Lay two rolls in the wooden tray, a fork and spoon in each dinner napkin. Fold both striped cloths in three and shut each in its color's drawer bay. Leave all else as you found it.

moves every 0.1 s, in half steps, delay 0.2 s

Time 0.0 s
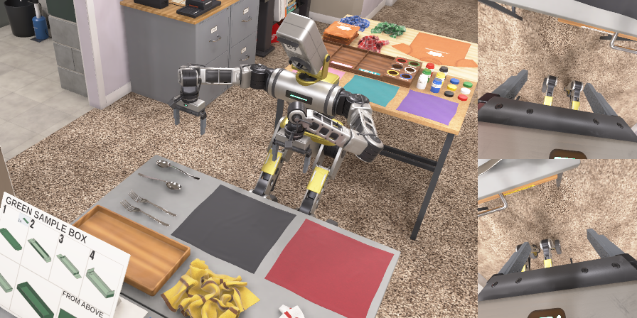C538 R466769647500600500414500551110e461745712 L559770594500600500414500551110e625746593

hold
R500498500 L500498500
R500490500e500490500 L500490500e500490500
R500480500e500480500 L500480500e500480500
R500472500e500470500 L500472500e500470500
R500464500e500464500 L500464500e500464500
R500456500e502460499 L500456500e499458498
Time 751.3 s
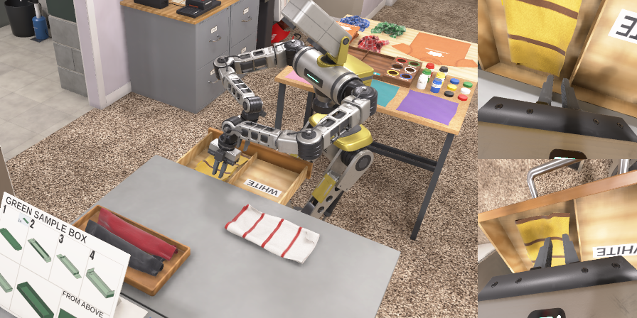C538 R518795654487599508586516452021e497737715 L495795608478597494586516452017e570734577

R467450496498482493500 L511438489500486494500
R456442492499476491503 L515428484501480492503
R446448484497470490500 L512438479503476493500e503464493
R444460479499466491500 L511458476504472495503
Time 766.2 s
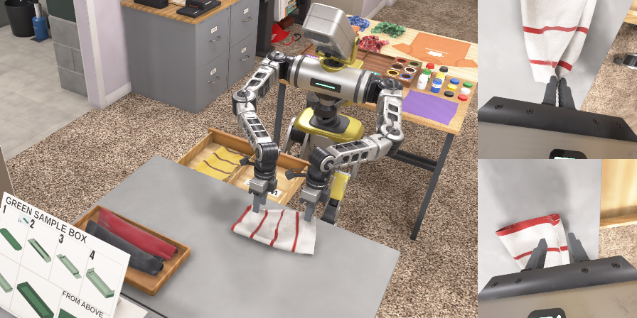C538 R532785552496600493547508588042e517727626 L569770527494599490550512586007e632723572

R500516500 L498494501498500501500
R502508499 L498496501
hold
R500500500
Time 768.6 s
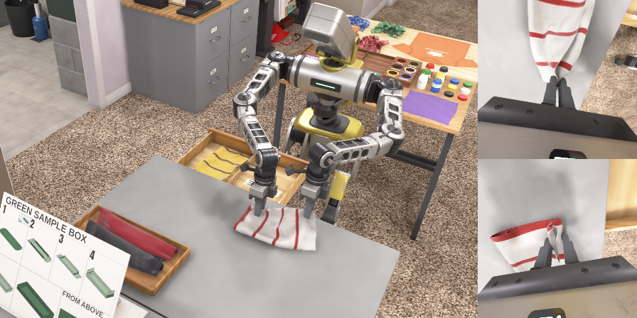C538 R532790552496600492546509588021e517730626 L568768527493599489550513586007e632723572

R500506500501500502495
hold
R498508501502500499495
hold
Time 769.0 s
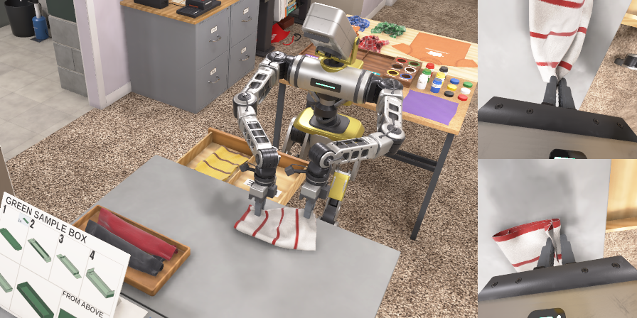C538 R532790552495600492546510588014e518730626 L568768527493599489550513586007e632723572

hold
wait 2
R499508503501502502490
hold
R500508500502500499496
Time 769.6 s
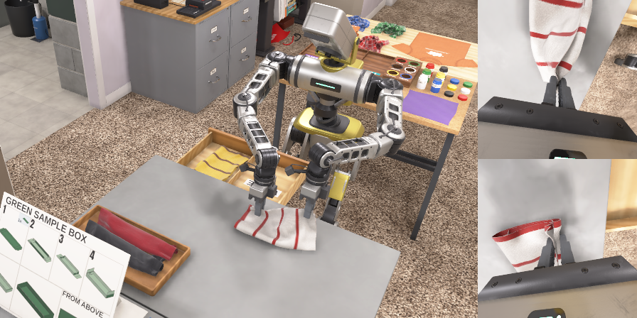C538 R532789552496600492546509588010e518730626 L568768527493599489550513586007e632723572

R500506500502500499495
R501508502500500500495
hold
hold
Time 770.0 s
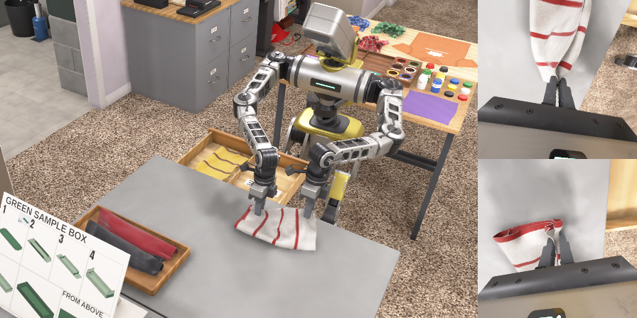C538 R532789552495600492547509588010e517730626 L568768527493599489550513586007e632723572

hold
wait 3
R497496502 L500498500
R496484505502502499500 L500496500
R494466506500506500500 L501490502
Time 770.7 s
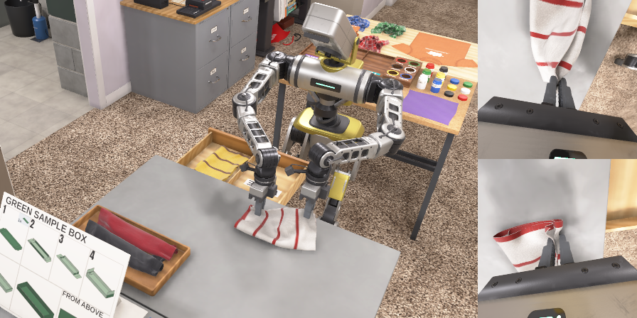C538 R532789552495600491547510588005e517729626 L568768527493599489550513586007e632723572

R493454507498506501500 L502486503500502500500
R491448508498506501500 L502484506
R491450508498506501500 L502482506499502498500
R492450510498506501500 L502480506499504498500
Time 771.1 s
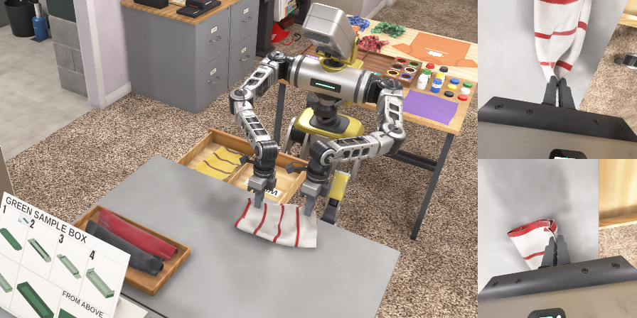C538 R531780553495599491550511586003e513725628 L568765528493599489550513585007e633722572

R496450512497506499500 L500480507500506500500
R498448516497506499500 L498478508500506500500
R500450517498506501500 L497476509499506498500
R499452520500508500500 L495476511499508498500
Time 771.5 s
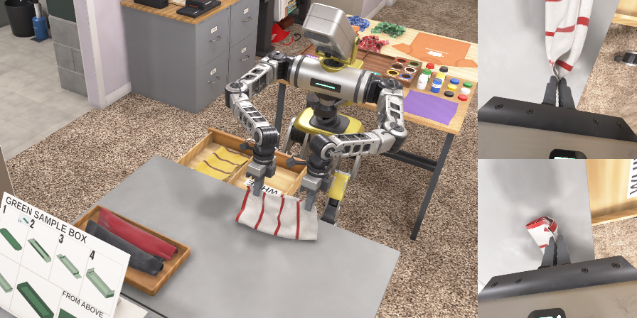C538 R530769556494599489554513583003e509720630 L568761530493599488554513583007e633720571

R500456524500510500500 L495478513500512500500e506482501
R501458531499512498500 L494478516500514500500
R505462535501514497500 L494478516499514498500
R507466539501516497500 L490482521501516497500
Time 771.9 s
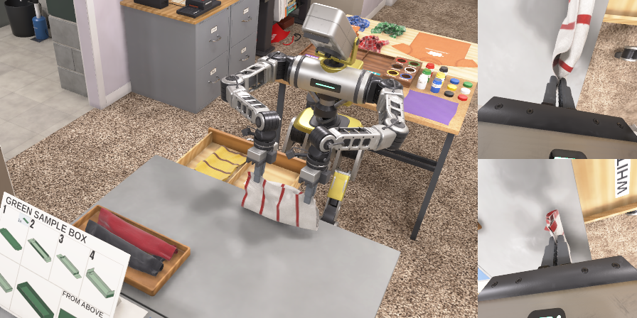C538 R530759561493599489560513579003e505715633 L567756532493599488560514578007e634716572

R508470540499518498500 L490484521501518497500
R506476534499516498500 L492488517499514498500
R504486524499510498500 L495492513499510498500
R503494512502506499500 L497496507499506498500
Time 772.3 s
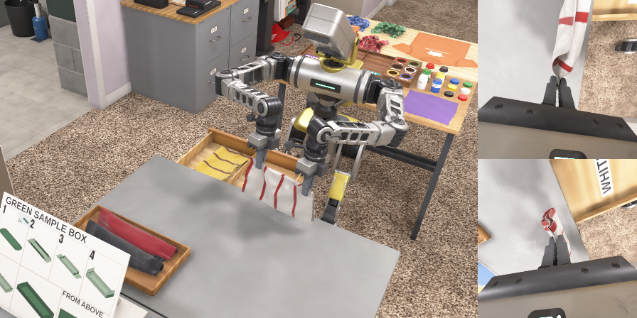C538 R531752570493599488570513571003e500713637 L565752537493599489570513571007e633715572

hold
hold
hold
hold
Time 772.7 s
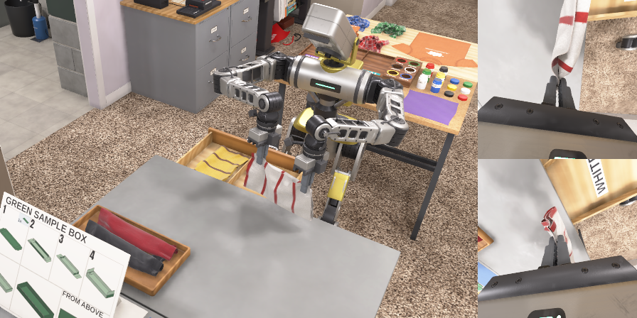C538 R531751571493599489572512569003e499712638 L565751537493599488571513569007e633714572

hold
hold
hold
hold
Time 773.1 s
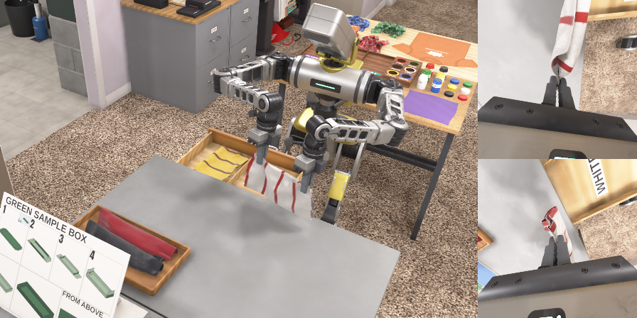C538 R531751571493599489572512569003e499712638 L565752537493599488571513569007e633714572

hold
hold
hold
hold
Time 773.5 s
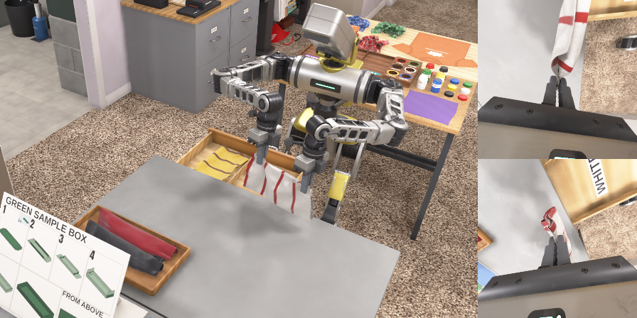C538 R531751571493599489571512569003e499712638 L565752537493599488571513569007e633714572

hold
R500500514500504500500 L493500507501506502500
R500500532500510500500 L484500516501512502500
R499500549502518499500 L476498528501518502500
R500500560502524499500 L469498536501522502500
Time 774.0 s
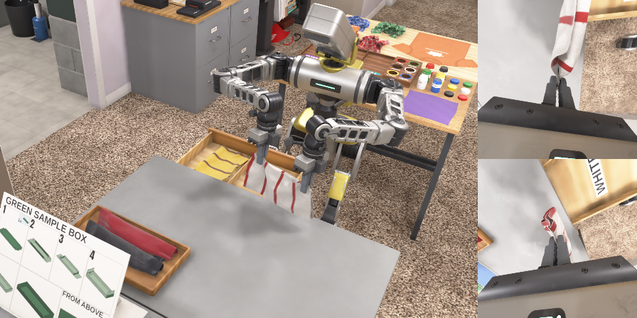C538 R532751573493599489573512567003e497712640 L564752538492599489573513567007e632715572

R500500568502526499500 L466500540501524504500
R500500568502526499500e469482540 L465500541501526504500
R500500568503528498500e472478541 L461500543501528504500
R502500568503530498500 L461500546501530504500
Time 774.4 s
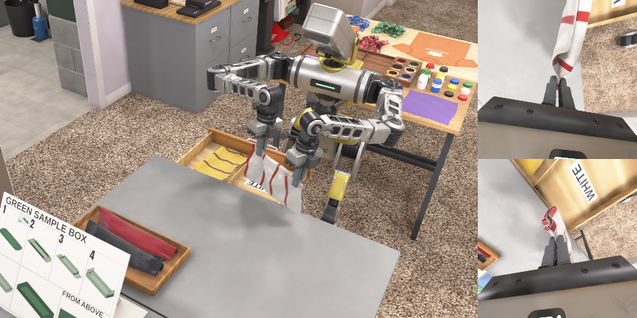C538 R531751587492599491584511553003e491711648 L557751546488599491583514553006e629715573

R504502567503530498500 L460500548501530504500
R506500563503530501500 L459500550499530506500
R507500560503530501500e485476532 L459500550499530506500
R509500559503530501500e488472529 L459502550500530507500
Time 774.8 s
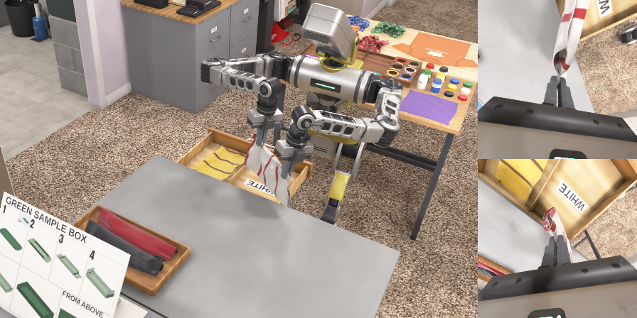C538 R532751602492600495594510533003e486710655 L548751557484598494593517533005e625716574

R512502557503530501500e490484524 L460502551500528507500
R514504556504530499500 L460504551499528506500
R514504553503530501500 L458504552498530508500
R513504552503530501500 L458504552498530508500
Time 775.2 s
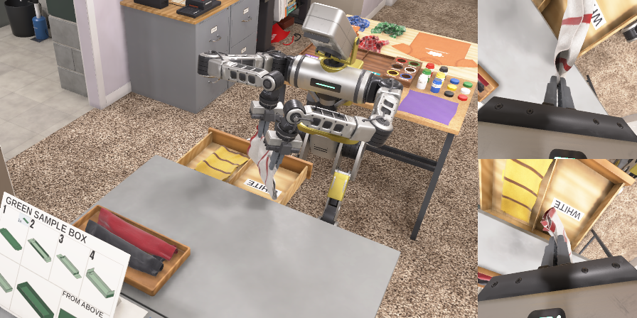C538 R534752615490599498599510511003e483706661 L539752568478598498597522512005e620717576

R513504549503530501500 L458504552500528507500
R512506547503530501500 L456504553500528507500
R512508543503530501500 L456506553498528508500
R510510539503528501500 L457510551498528508500e471504515
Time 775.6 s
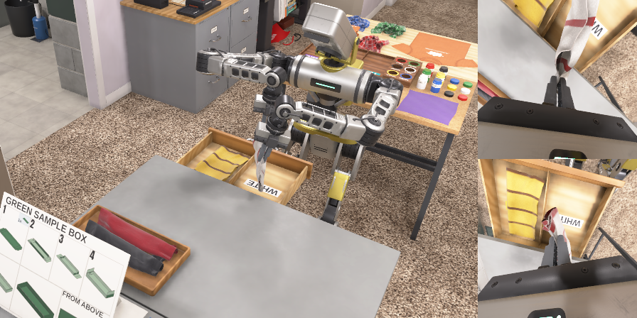C538 R537753626490599502599510488003e482705664 L530753579473596503596527490005e613719579

R506514534502526499500 L457514548498526508500e474502515
R501520531500526500500 L458518545499526510500e473512518
R501528526500524500500 L460528544499524510500
R500534522501522497500 L463538542499520510500
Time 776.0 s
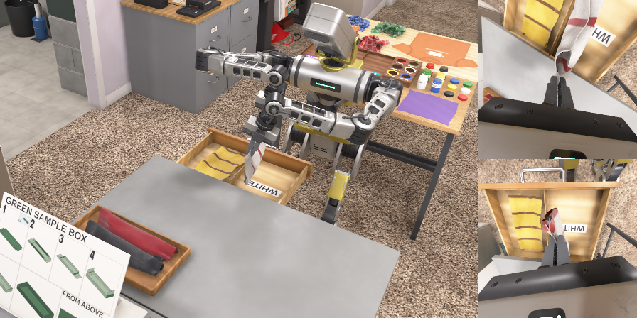C538 R539756634490599505594511468003e481706666 L520755591468594508590533470005e607721583

R499540520501520497500 L467544537498518508500
R498544516501518497500 L469544533500518507500
R498538511499514498500 L476538526500514507500
R498526508500508500500 L482528517499510506500
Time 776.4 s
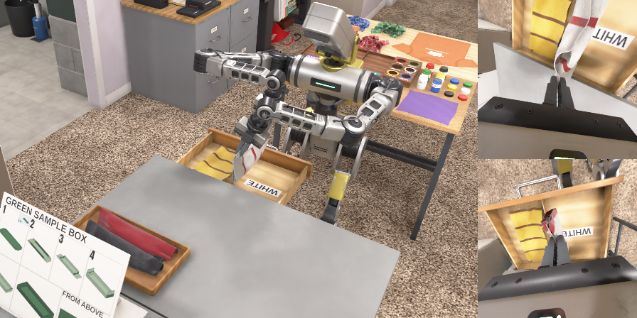C538 R539764639493599507588510453003e479710670 L512764599464592513582538456005e602727587

R501514504500504500500 L491514508499504503490
hold
hold
L500498500
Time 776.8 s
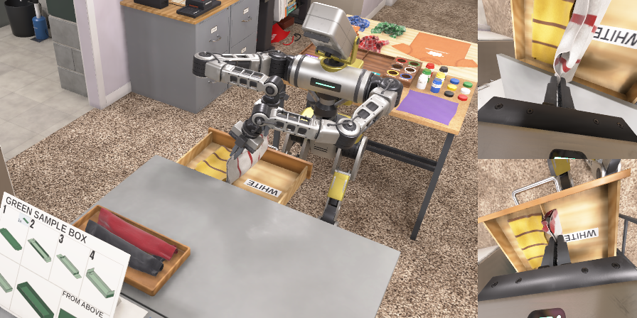C538 R539769641494600507585509448003e478713671 L509769603462591515578541452004e601730588

hold
hold
hold
hold
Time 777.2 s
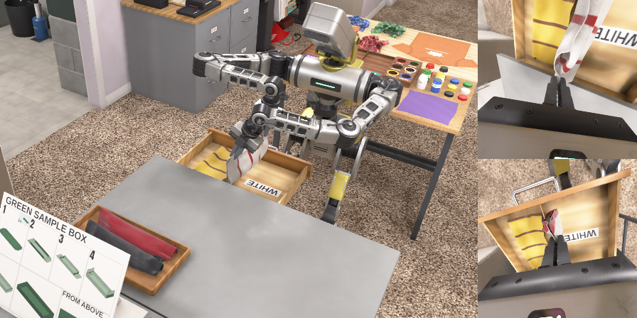C538 R539769641493600507585509448003e478713671 L509769603462591515578541452004e601729588

hold
R497504499 L498508501
R496510501 L495518503
R495516503 L494528506501502502500
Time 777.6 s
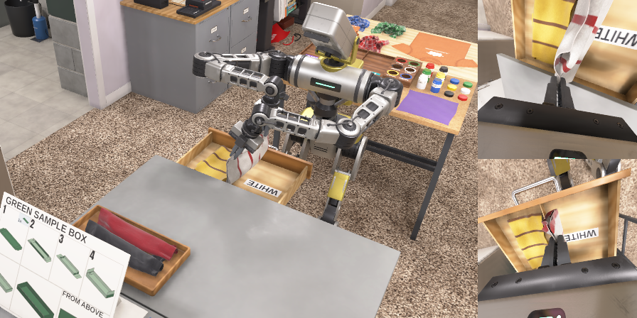C538 R538769640493600507585509448003e478713671 L509769603462591515578541452004e601730588

R493522504 L494534506
R493526504 L498538504501500502500
R495528503 L497538502
R498530501 L498538501
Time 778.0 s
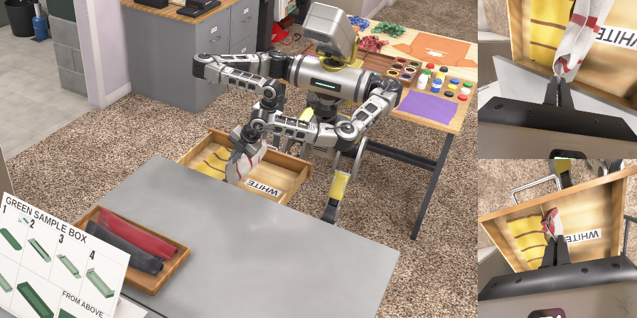C538 R537774641493600507585509448003e478716672 L508776604461591516577542452004e601734590

R498532501 L498538501
R498534501e498514501 L499540503
R502534499e501512494 L503536501e504514499
R512528492e505510479 L513526494499498498500e512506492
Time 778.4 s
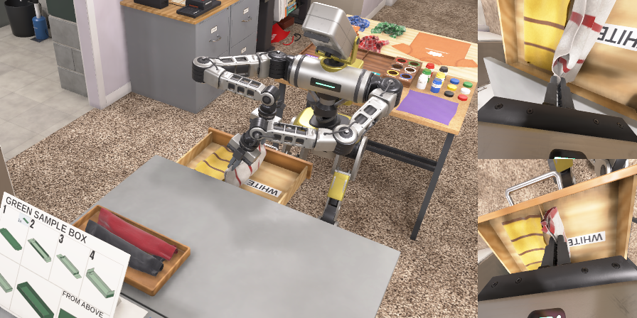C538 R537781642494600507585509448003e477719673 L507785604461591516577542452004e601739591

R521518488500498500500 L523516484
R526512485 L529510483499498496500
R528510484500498500500 L531506482498500494500
R529510485 L531506482497500495500
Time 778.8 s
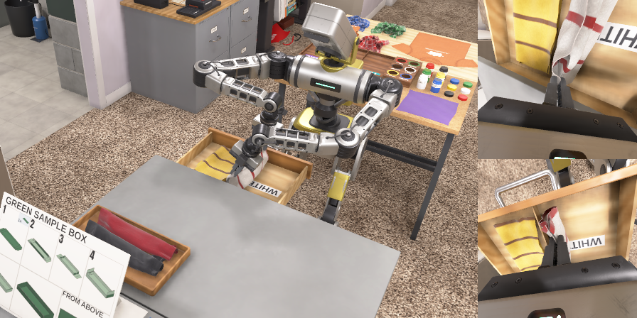C538 R540785639493600507585509449003e480721666 L512789602462591515579540453004e605740588

R529512485501500502500 L533508480498500497500
R528514484 L533512480498500497500
R528516484501500502500 L533512480498500497500
R526518485501500502500 L531514482498500497500
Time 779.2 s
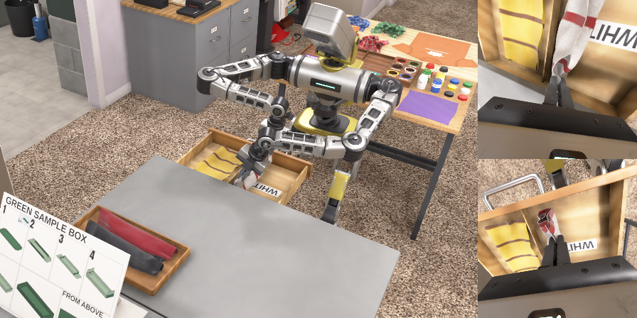C538 R547788636492599508586511449003e484724657 L519791598465593513580537452004e610741584

R524520486501500502500 L531516482499500496500
R524522486502500503500 L529520483499500496500
R523524487 L528522484498502497500
R521526488499500503500 L528522484498502497500
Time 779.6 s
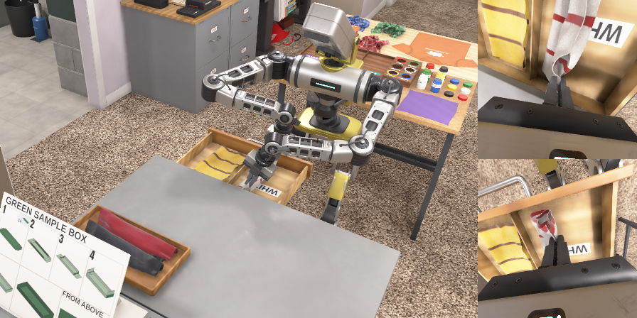C538 R552793633490599509585513449003e490727649 L526795594467594512581534452004e615742582

R519528489501500504500 L525522483498500497500
R519528489502500503500 L523526484498500497500
R519530489501500502500 L523530487498500497500
R516530492501500502500 L521530488498500497500
